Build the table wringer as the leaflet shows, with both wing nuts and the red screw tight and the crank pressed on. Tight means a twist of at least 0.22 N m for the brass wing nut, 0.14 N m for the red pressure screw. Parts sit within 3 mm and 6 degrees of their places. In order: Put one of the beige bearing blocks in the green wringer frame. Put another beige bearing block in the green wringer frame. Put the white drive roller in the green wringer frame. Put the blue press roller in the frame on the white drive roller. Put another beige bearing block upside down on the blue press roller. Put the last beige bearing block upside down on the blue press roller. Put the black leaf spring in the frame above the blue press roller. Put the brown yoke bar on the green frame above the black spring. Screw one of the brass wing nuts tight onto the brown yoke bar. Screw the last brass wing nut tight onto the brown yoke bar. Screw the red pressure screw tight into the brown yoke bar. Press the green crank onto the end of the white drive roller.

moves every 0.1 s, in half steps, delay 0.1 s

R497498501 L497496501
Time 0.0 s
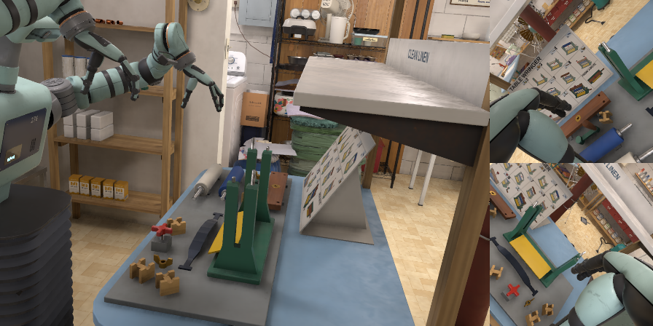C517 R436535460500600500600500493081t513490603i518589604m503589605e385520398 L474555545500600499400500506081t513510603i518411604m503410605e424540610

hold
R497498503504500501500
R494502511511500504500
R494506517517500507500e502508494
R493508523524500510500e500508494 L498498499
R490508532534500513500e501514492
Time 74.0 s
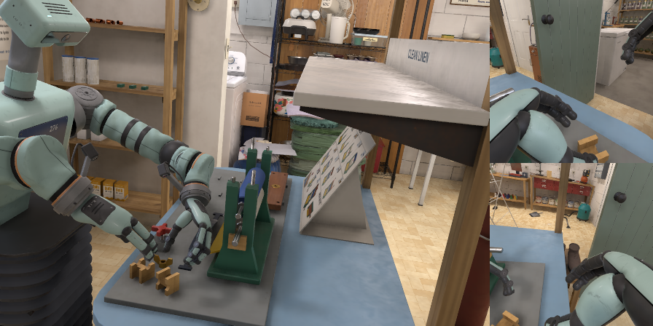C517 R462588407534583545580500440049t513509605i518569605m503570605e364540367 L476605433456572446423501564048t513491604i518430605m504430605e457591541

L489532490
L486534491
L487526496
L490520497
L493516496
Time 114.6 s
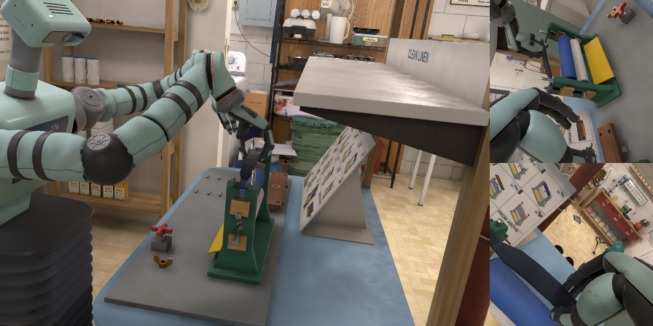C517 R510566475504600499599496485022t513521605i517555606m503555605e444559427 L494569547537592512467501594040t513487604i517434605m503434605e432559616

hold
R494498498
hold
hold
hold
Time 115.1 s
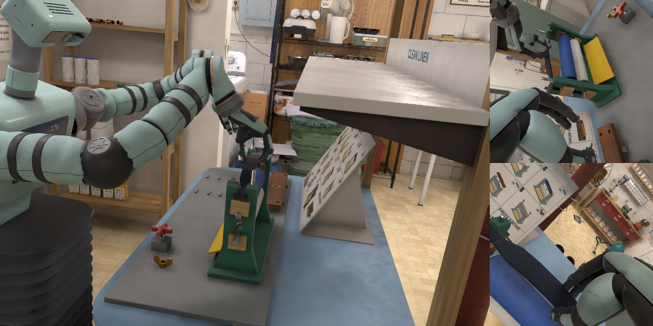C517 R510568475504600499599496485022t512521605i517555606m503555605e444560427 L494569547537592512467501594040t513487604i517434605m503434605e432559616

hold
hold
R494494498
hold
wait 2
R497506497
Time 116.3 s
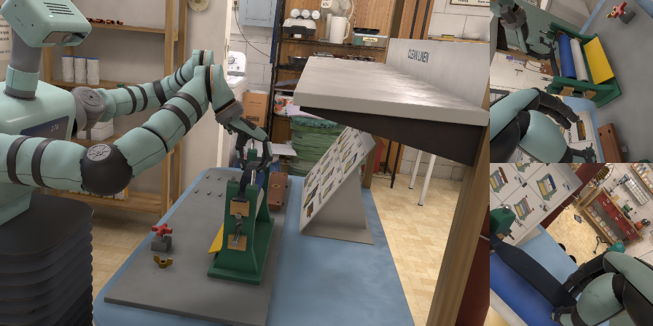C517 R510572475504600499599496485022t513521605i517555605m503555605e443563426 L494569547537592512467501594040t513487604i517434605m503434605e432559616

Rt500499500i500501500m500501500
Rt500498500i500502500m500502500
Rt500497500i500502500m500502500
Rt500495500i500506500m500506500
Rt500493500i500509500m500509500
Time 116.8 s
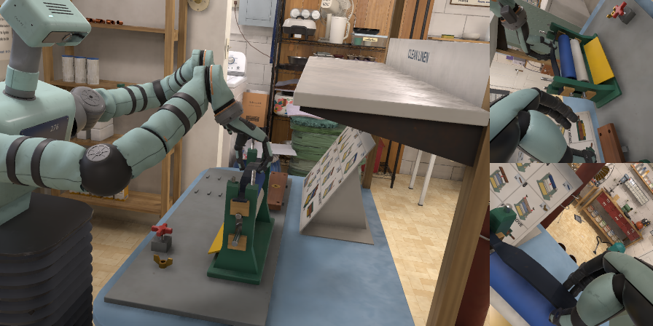C517 R509572475504600499599496485028t512518605i517558606m503558606e443563426 L494569547537592512467501594040t513487604i517434605m503434605e432559616

hold
hold
hold
hold
hold
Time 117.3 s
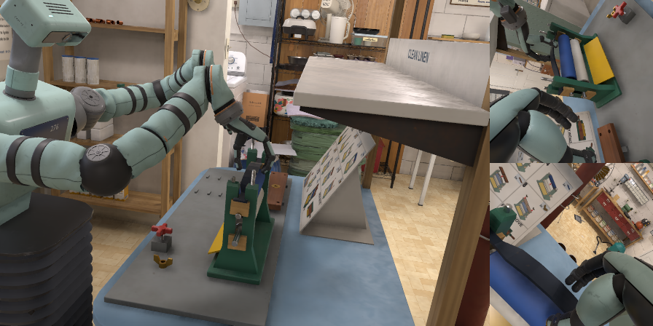C517 R509572475504600499599496485042t512512605i517567606m503567606e443563426 L494569547537592512467501594040t513487604i517434605m503434605e432559616

Ri501500500
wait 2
R497472497t500501500 L510506503497490503500t500502500i500499500m500499500
R495446496 L524518510494480506500t500503500i500497500m500497500
R496440499 L535526515491472508500t500504500i500496500m500497500
R498446499 L541530517491468508500t500502500i500498500
R497466497 L545532517489466507500t500504500i500496500m500496500
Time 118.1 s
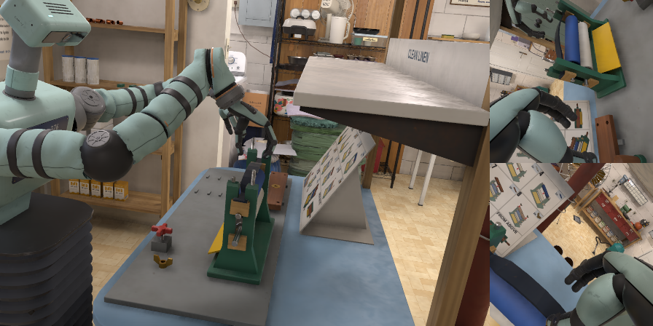C517 R509562475504600499599496485042t512512605i518567606m503567606e444557428 L500574550530595513451503587046t513490604i518431605m503431605e433561616

R497488497 L547534517489466507500t500502500i500498500m500498500
L548534515491466508500t500505500i500495500m500496500
L546532515491466508500t500502500i500498500m500498500
L543532516489466507500t500505500i500495500m500495500
L541532517489466507500t500502500i500498500m500497500
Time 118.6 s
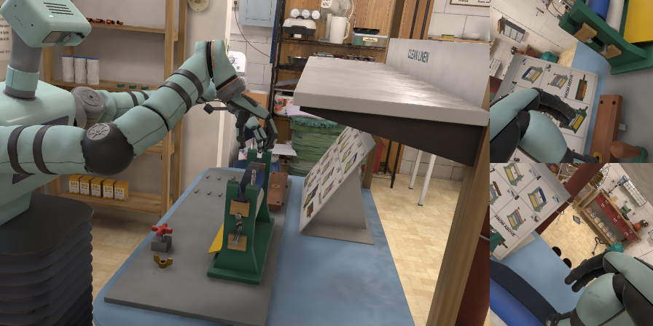C517 R510560474504600499599496485042t512512605i518567606m503567606e444554429 L513584555517598511426505567054t513494604i518427605m503427605e437565612

L543532518491466508500t500505500i500495500m500495500
L544534519491466508500t500503500i500498500m500498500
L544534519489466507500t500506500i500495500m500495500
L544532519489466507500t500503500i500498500m500497500
L543532518491466508500t500505500i500495500m500495500
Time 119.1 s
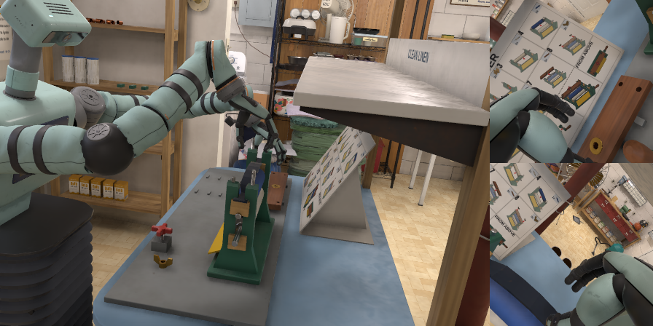C517 R510560475504600499599496485042t512512605i518567606m503567606e444554428 L526595560506600505408503539067t513501605i518421606m503421605e442570607

L539532517492468506500t500503500i500497500
L528542511494476504500t500503500i500497500m500497500
L515548505496486501500
L504528501498494499500
L498506499
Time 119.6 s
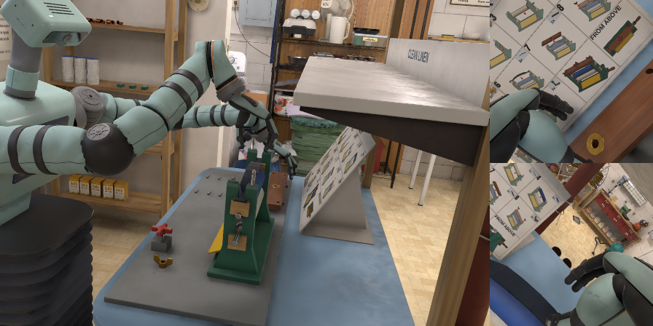C517 R510560475504600499599496485042t512512605i518567606m503567606e444554428 L534607563500600499402500518076t513505605i518416606m503417606e446575602

hold
hold
hold
hold
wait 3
R499496497 L499514497
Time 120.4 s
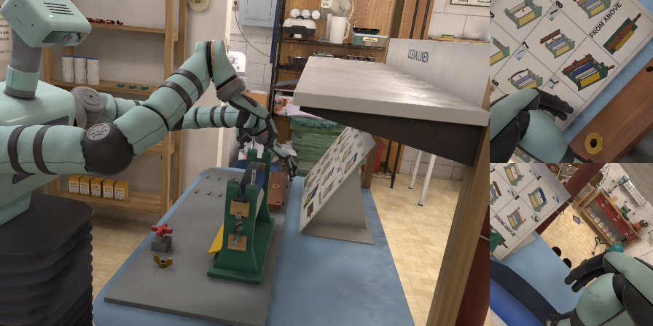C517 R510560475504600499599496485042t512512605i518567606m503567606e444554428 L534607563500600499402500518076t513505605i518416606m503417605e446576601

L499530497
R496498499 L499532497
L497526497501500498500
L496522499
L496518499
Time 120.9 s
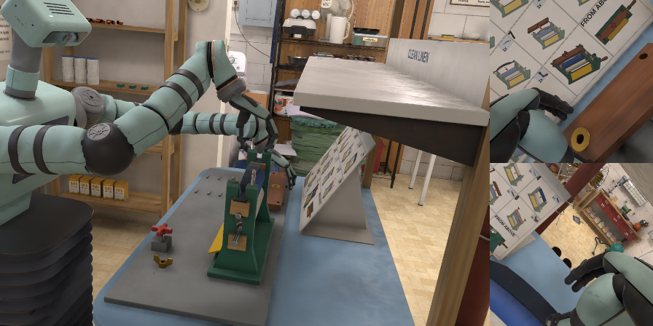C517 R510560475504600499599496485042t512512605i518567606m503567606e444554429 L534615563500600499402500518076t513505605i518416606m503417605e446579601

L499508497
hold
L496496499
L496496499t500497500i500502500m500502500
Lt500495500i500504500m500504500
Li500504500m500505500
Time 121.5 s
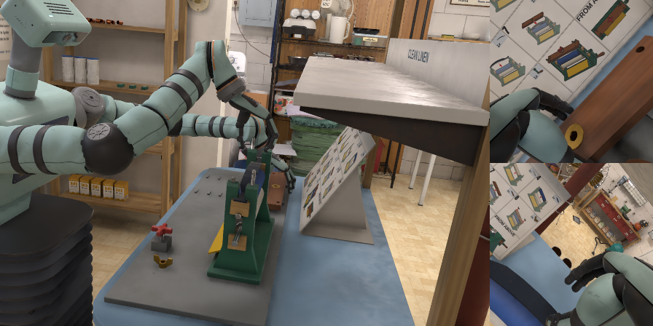C517 R510560475504600499599496485042t512512605i518567606m503567606e444554429 L534618563501600499402501518075t513504605i518417606m503417605e445581601

Lt500496500i500504500m500505500
Lt500496500i500503500m500505500
Lt500496500i500503500m500505500
Lt500496500i500503500m500505500
Lt500501500i500503500m500505500
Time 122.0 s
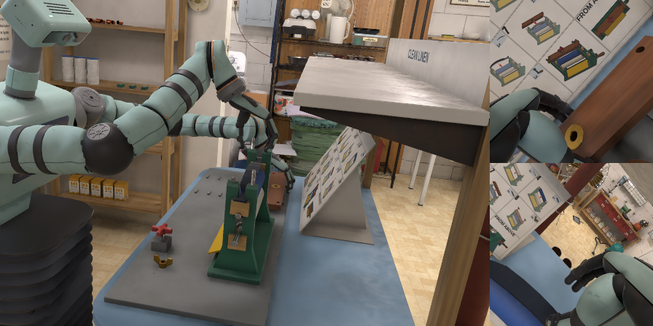C517 R510560475504600499599496485042t512512605i518567606m503567606e444554429 L534618563501600499402501518061t513498605i518423606m503425605e445581601

Lt500501500i500503500m500505500
Li500503500m500505500
Li500503500m500500499
Li500504500m500499500
hold
Li500504500
L496492499t500490500i500505499m500504499
L496476499t501479499i500511499m500507499
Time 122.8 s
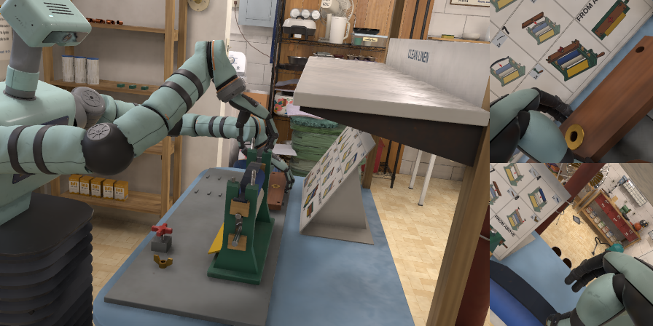C517 R510560475504600499599496485042t512512605i518567606m503567606e444554429 L534618563501600499402501518057t513498605i518429606m503428606e445581601

L496458499t501470497i500516498m500510498
L494450498t501472497i500517498
L494450498t501472496i499519497m500511498
L497466497
Lt502472496
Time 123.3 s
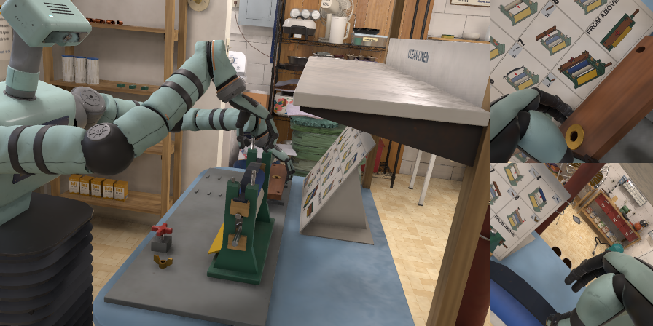C517 R510560475504600499599496485042t512512605i518567606m503567606e444554429 L534609563501600499402501518052t513495605i518430605m503430605e446576602

hold
hold
R484500491500488500500 L494464492
R470504482500476500500i500499500 L492430485
R462506475500470500500 L490406478
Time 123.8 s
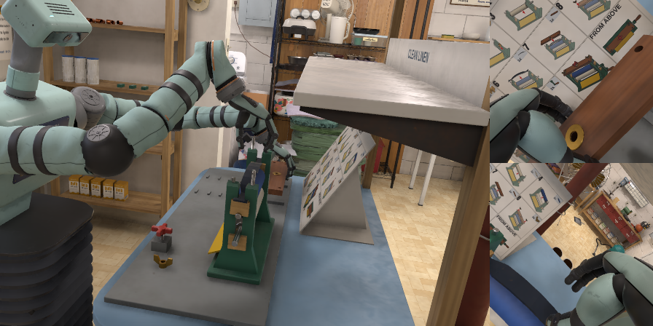C517 R509560474504600499599496489042t512512605i518567606m503567606e443555427 L534605562500600499402501518052t513495605i517430605m503430605e446575601

R458508474499466502500m500499500 L491396476
R458510474499464502500 L493392475
R455510475499462502500e488540460 L493392475
R456508473499462502500e486538464 L490394474
R457508471501464503500t500501500e484534465 L486394470
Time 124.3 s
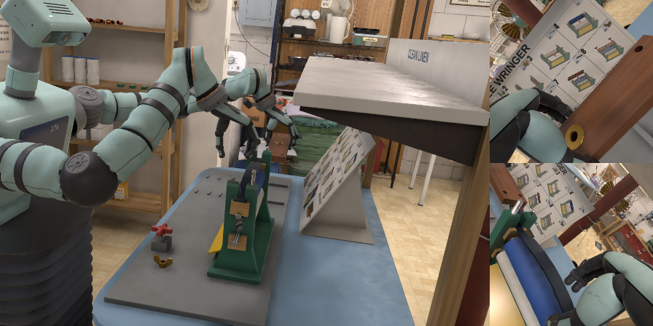C517 R499563468504600500598496521041t512512605i518566606m503566606e440564414 L532578556501600499402501518052t513495605i517430605m503430605e451562597

R456514473501464503500e483536467 L485398462
R458520474499464502500i500499500m500499500e482540471 L484406451
R461530473499464502500e481546473 L480426431
R461538473499462504500t500501500e477550474 L476446412
R458548474499462504500e476556477 L471472402
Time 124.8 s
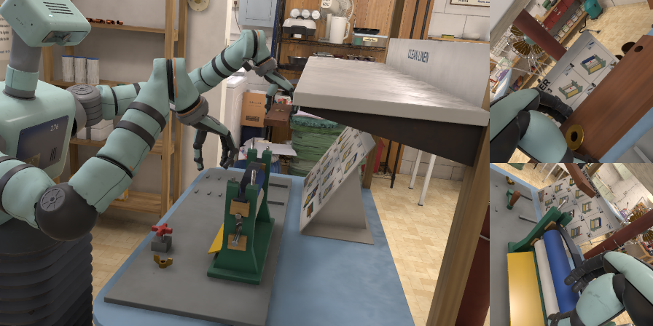C517 R488569461503600501584497553040t513513605i518565606m503565606e435575404 L529553544500600499402501518052t513495605i517430605m503430605e456548586

R457552476499464502500e471560480 L467486399
R459560476499464502500e468564483 L468494397
R460564474499462502500t500501500i500499500m500499500e464564486 L471496396
R459564472499462502500e462562488 L471496396
R457562471497464501500e460556487 L470494398
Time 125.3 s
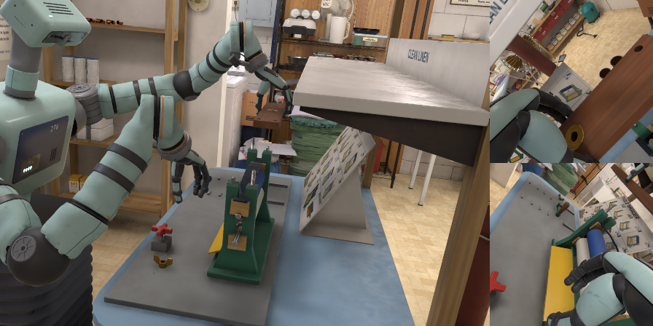C517 R478583455502600501563498577039t513514605i518565606m503565606e426591398 L522550519501600499402501517052t513495605i517430605m503430605e460544572

R455564475497464501500 L469496400
R459564478499466502500 L469502400
R471562484499474502500 L470512404
R483558493497486501500e473544512 L472524411
R492534498497494501500 L477528427
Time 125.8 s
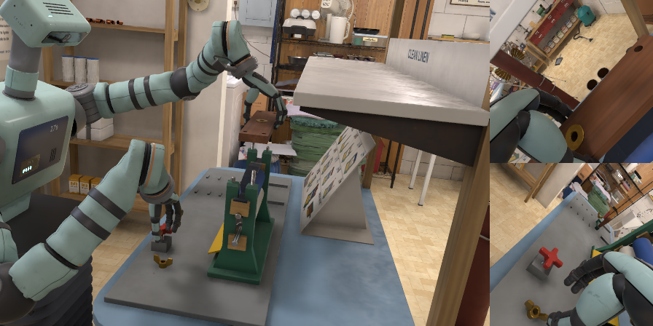C517 R467604448501600501533499595038t513514605i518564606m503564606e414606395 L513552487500600500402500517052t513495605i517430605m503430605e461540552

R496508501500498500500 L481524448
L487512475t500472495i500519497
L494500494
L497496503
hold
